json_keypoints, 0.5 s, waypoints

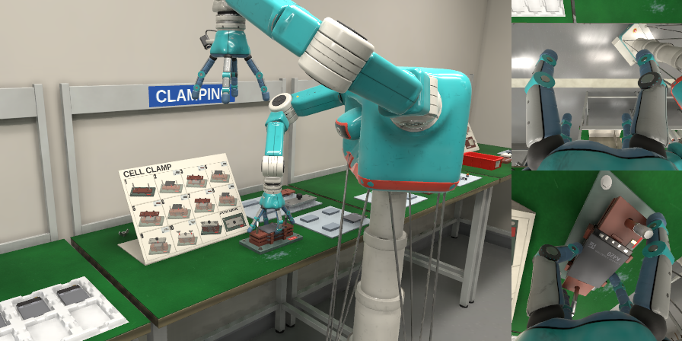R 346 -148 55, -1 -1 -100, -53 85 0, 58, tips 0 -35 123, 84 0 118, 0 36 123, -85 0 118. L 427 335 537, 0 0 -100, 0 -100 0, 126, tips 0 73 123, 73 0 123, 0 -73 123, -73 0 123. Base. Camera 313 1237 614, 6 -97 -25, -100 -7 2
{"right": {"points": [346.7, -146.4, 174.7, 366.2, -180.4, 54.9, 324.9, -114.8, 54.6], "thumb": [0.0, -34.9, 123.0], "index": [83.5, 0.0, 117.9], "middle": [0.0, 36.1, 123.0], "ring": [-84.9, 0.0, 117.5]}, "left": {"points": [427.6, 335.1, 656.8, 427.4, 262.0, 536.8, 427.4, 408.1, 536.8], "thumb": [0.0, 72.7, 123.1], "index": [72.8, 0.0, 123.1], "middle": [0.0, -72.8, 123.1], "ring": [-72.8, 0.0, 123.1]}, "base": [0.0, 0.0, 0.000]}

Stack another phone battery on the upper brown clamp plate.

{"right": {"points": [346.7, -146.4, 174.8, 370.2, -186.7, 55.0, 320.9, -108.4, 54.7], "thumb": [0.0, -44.0, 123.1], "index": [87.5, 0.0, 115.9], "middle": [0.0, 44.0, 123.1], "ring": [-88.2, 0.0, 115.1]}, "left": {"points": [427.3, 335.2, 656.9, 427.2, 262.0, 536.9, 427.3, 408.1, 536.8]}, "base": [-0.1, 0.0, 0.000]}
